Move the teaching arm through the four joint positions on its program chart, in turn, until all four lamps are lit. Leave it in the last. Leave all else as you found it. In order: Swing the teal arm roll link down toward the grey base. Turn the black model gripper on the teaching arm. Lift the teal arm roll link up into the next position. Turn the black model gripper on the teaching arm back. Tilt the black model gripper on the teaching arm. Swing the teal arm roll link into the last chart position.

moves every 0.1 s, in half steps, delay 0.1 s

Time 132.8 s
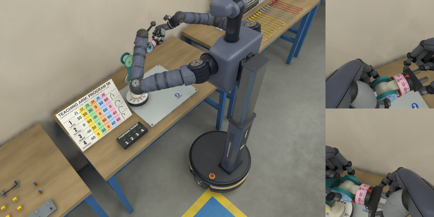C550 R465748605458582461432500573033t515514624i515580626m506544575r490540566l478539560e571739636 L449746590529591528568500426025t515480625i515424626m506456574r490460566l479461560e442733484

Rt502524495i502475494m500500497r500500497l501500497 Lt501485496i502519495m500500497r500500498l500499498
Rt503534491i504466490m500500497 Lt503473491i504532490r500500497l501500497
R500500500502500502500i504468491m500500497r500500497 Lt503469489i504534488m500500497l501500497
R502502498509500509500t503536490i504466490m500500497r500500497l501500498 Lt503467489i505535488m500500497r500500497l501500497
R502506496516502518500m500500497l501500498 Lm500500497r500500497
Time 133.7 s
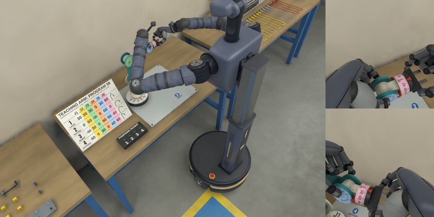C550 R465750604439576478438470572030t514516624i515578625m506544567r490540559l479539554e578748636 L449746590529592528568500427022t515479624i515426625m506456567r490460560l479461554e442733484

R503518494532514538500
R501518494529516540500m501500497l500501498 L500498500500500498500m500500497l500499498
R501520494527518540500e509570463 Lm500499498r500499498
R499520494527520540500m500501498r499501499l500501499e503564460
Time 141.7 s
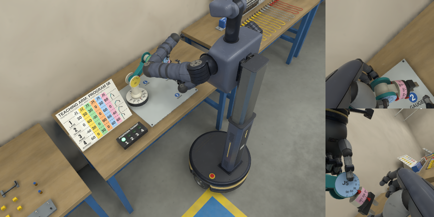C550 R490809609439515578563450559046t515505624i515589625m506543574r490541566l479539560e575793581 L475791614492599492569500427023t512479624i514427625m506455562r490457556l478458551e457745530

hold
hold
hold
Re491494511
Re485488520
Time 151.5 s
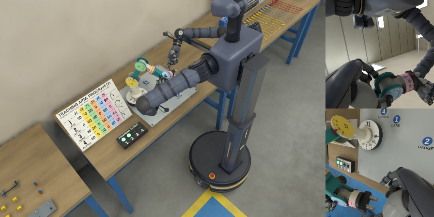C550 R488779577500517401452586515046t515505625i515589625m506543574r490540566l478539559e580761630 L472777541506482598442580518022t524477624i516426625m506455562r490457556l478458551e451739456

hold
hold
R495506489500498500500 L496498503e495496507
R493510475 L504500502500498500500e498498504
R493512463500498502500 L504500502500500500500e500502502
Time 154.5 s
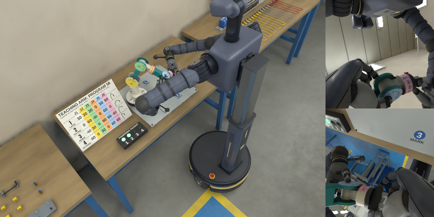C550 R487784561514453413514588454032t516514625i518576625m506545563r490542556l478542551e556766609 L473777542505483598442580517022t522478624i514426625m506455562r490457556l478458551e450739456

R498502498480494481500e473492474
R498500500486498486500
hold
hold
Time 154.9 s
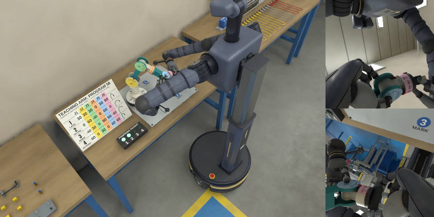C550 R487784560511443418525581447031t516514625i518576625m506545563r490542556l478542551e552765605 L473777542505483598442580517022t522478624i514426625m506455562r490457556l478458551e450739456

R492498501504502513500t504536490r499501499e497486508 L504500502
R486498500513506528500e501478522 L506500503
R486498500522506535500e512480534 L506500503500500500500
R490494501527506540500e521486539 Lt501468489
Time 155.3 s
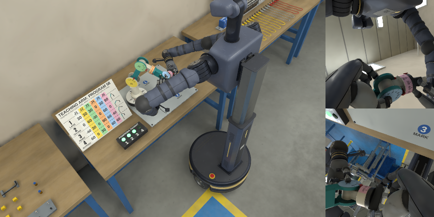C550 R486785561517453413511588454032t515514625i517576625m506545563r490543556l478542550e553762609 L473778542505484599442580516022t520478624i514426625m506455562r490457556l478458551e451739456

R492490501529506542500t506536490i502466489
R492488501531504542500
R494488499533502540500
R496490500534502538500
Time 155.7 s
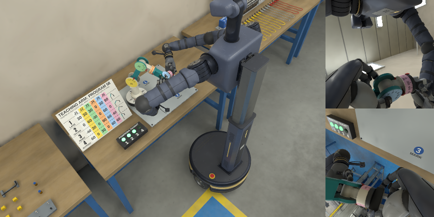C550 R486784561526480405483595476032t515513624i514575625m506545563r490543556l478542550e558759618 L473778542505484599442580516022t521478624i514426625m506455562r490457556l478458551e451739456

R498490498534504536500
R498490498536504537500
R499488496538502537500e522464537
R500490496538502535500
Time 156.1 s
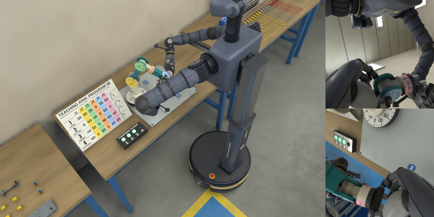C550 R485783561525512404457590500032t515513624i514575625m506545563r490543556l478542550e564753625 L473778542505484599442580516022t521478624i514427625m506455562r490457556l478458551e451739456

R501490494540504533500
R503490494540504533500
R503490492540504533500
R503492492540504531500
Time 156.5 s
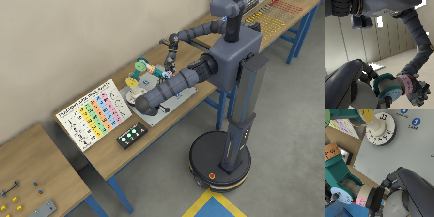C550 R486783561516544411437574525032t515513624i514575625m506545563r490543556l478542550e568746632 L473778542505484599442580516022t521478624i514427625m506455562r490457556l478458551e450739456

R505492493543506529500
R505492493543506527500
R505494491543506527500 Lt503467489i506533489
R505494491543508527500e484462500
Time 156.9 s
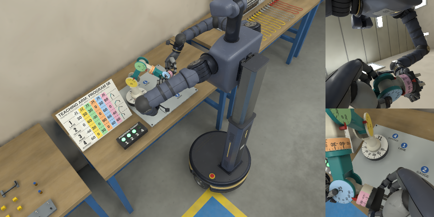C550 R486782561501570429426548546032t515513624i514575625m506545563r490543556l478542550e568738634 L473778542505484599442580516022t521479624i515427625m506455562r490457556l478458551e450739456

R505494491543510527500e478468495
R505494491541510527500e471480486
R505494491537510525500e468486482
R503496490532510520500
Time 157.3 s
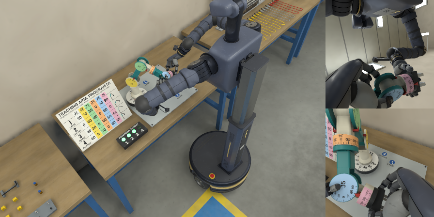C550 R487782560482586452423518561032t514513624i514575625m506545563r490543556l478542550e564733633 L473777542505483599442580516023t523479624i518427626m506455562r490457556l478458551e450739456

R501496492524508515500
R501496494517504510500
Rt506537491i506468490
hold
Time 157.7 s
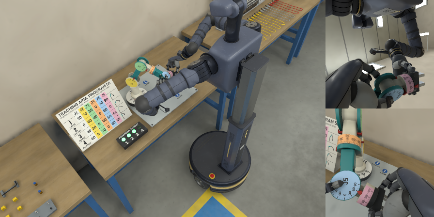C550 R487782560474590464424504565032t515513624i514575625m506545563r490543556l478542550e560732630 L473777542505483599442580516023t524479624i518427626m506455562r490457556l478458551e450739456

R499498496
hold
hold
R497498496500500502500t503525496i501478495 L508500503500500500500
R494500499t501506500i500495500 Lt501467489
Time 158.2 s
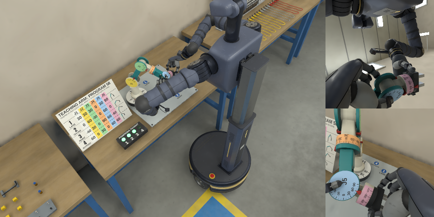C550 R487782561474590465425504566032t515513624i517575625m506545563r490543556l478542550e560732630 L473777542504484599442580516023t524479624i518427626m506455562r490457556l478458551e450739456

R494500499500500500500t500499500i500501500 L506500503
Rt501498500i501503500
Rt502498500i501504500
R502496500t501496500i500505500m500500501r500500501l500500501 Lt502466489i501533488
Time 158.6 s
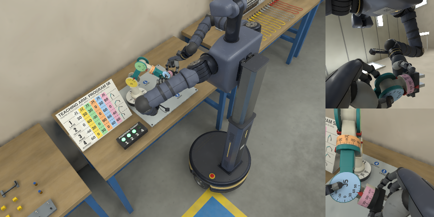C550 R486782561474590464425504566037t514509624i517578626m506545563r490543556l478542550e560732630 L473777542504484599442580516023t524479624i519427626m506455562r490457556l478458551e450739456

R505490505t501492500i499510500m500499505r500499504l500499504
R507480507t500494500i498509500m500498507r501497505l501497504
R511470511t500498500m500499507r500498506l500499504
R512462518m500500506r500500504l500500502 L504500502500500500500
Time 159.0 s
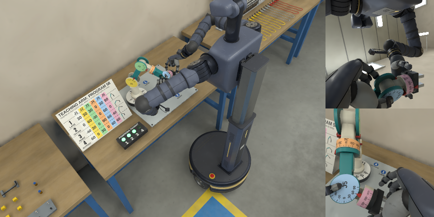C550 R487778562474590464425504566048t515503624i516588626m506543570r490540561l478540555e561730632 L473777542504484599442580516023t523479624i516427625m506455562r490457556l478458551e450739456

R513468526t500502500i499501500r500500504l500500502e524476519 L502494520494496501500
R512476536m500500503r500500502e532478522 L499488544484492502500
R511474556r500500502l501500502e547472530 L494482566475484503500
R511470576m500500501r500500502 L484478579469478502500
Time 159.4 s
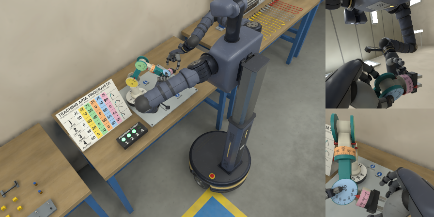C550 R490772570474590465425504566047t515504624i515589626m506543574r490540564l478540557e568725636 L474776550499495600439579504022t527478624i517427625m506455562r490457556l478458551e450736455

R510470584500502498500l500500502 L476478582466472498500
R508474584 L470480577467468494500
R505480577 L467486569469466492500t497469489
R501484571500500498500l501500501 L464488562469464490500
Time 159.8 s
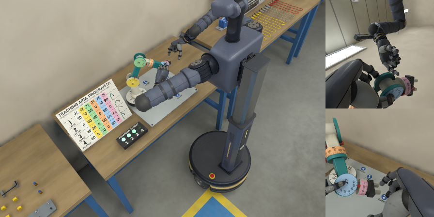C550 R493766588474590465426504567047t515504624i515589626m506543574r490540566l478540559e583721643 L471773566479518596443578473021t528477624i517426626m506455562r490457556l478458551e450733453

R500486564502500498500 L463488558471464486500
R501490559l501499501 L461488556474464485500
R502494553500502498500e535486508 L457490551476462483500e486500533
R500496548500502498500 L456490547476462483500e485500542
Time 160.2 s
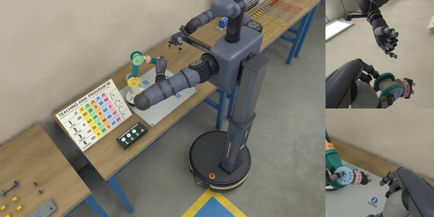C550 R494763601475590466426505567047t515504624i515589626m506543574r490540566l479539560e592719645 L465771578459538583461575446021t528477624i517426626m506455562r490457556l478458551e448734458

R497498544 L454492545478462481500e482498550
R497500538 L453494540480460479500e480498560
R498502534 L449492536480460479500t496469489e482492564
R498502532 L448494532482460480500e484488566
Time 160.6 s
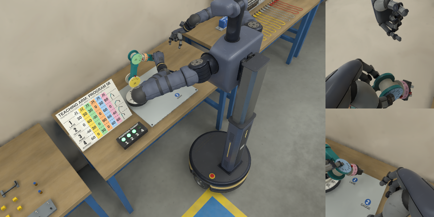C550 R495763610475591466426505567047t515504624i515589626m506543574r490540566l479539560e598718646 L458769588447556563487569428021t528477624i516426626m506455562r490457556l478458551e444733471

R497502528 L446494528484458480500
R497502524502502498500 L444494525484458480500
R498502520 L443494521487458478500
R496502518 L441494519489456478500
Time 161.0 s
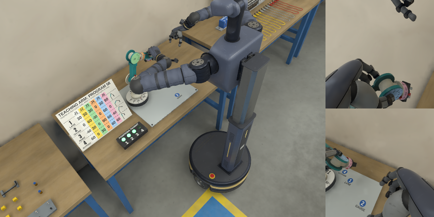C550 R495763616475591467427505568047t515504624i515589626m506543574r490540566l479539560e600718646 L449769595442570541517560422021t528477624i516426626m506455562r490457556l478458551e442731486

R496502516 L442494515491456479500t495469489
R496502514 L444494511491458477500e500484552
R496502514 L445494507493458477500e502482551
R497502512 L443492505495456477500
